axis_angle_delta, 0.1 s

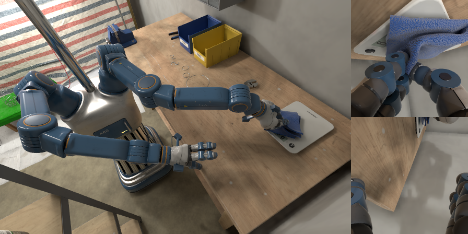R 633 290 87, 48 82 -32, 16 28 95, 115, tips 0 -71 116, 15 71 117, -15 70 117. L 651 614 78, 38 66 -64, -81 58 11, 0, tips 0 10 114, 16 -10 120, -15 -7 119. Camera 825 170 642, -58 18 -80, 47 87 -14

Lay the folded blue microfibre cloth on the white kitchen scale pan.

right position: 0.0 0.0 0.0; thumb: 0.0 0.0 0.0; index: 0.0 0.0 0.0; middle: 0.0 0.0 0.0
left position: -0.2 -0.1 0.5; rotation: 0.35 0.67 -0.66 3.5; thumb: 0.0 -0.3 -0.2; index: -0.1 0.4 -0.1; middle: 0.0 0.0 0.0
